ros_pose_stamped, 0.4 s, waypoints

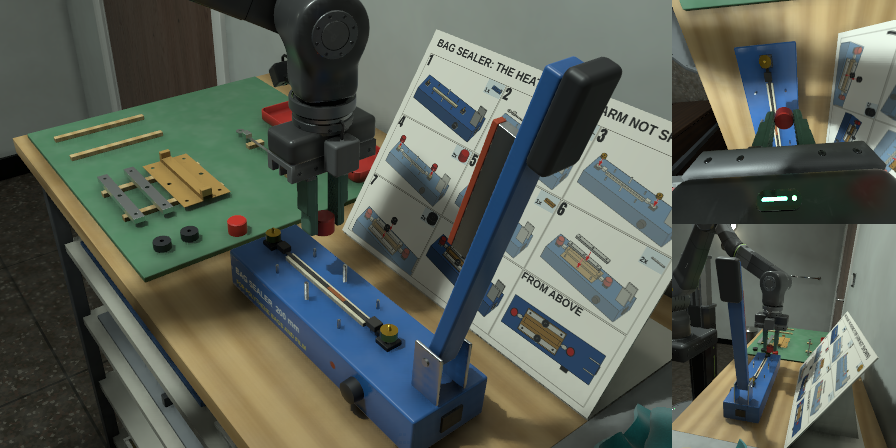R 233 552 126, 0 0 -100, -8 100 0, 26. Base. Camera 816 198 571, -70 45 -55, 53 85 1
pose: {position: {x: 0.2329, y: 0.5518, z: 0.1262}, orientation: {x: -0.040, y: 0.999, z: 0.000, w: 0.001}}
gripper: {position: 0.0260}
base: {forward: 0.0000, left: 0.0000, turn_left: 0.000}

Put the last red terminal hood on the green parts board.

pose: {position: {x: 0.0750, y: 0.5752, z: 0.1113}, orientation: {x: -0.040, y: 0.999, z: 0.000, w: -0.001}}
gripper: {position: 0.0000}
base: {forward: 0.0001, left: 0.0000, turn_left: 0.000}
